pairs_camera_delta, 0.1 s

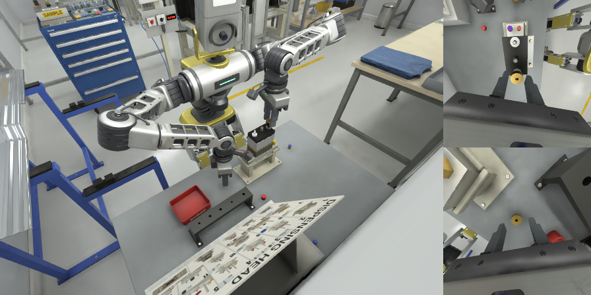R 12 111 801, 5 68 73, 8 73 -68, 49. L 167 -96 732, 5 68 73, -30 -69 66, 34. Base. Camera 714, -5 -68 -73

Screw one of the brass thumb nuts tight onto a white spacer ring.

R: position x=+0 y=+0 z=+0 | L: rotation rx=-1.3 ry=-18.4 rz=-19.7
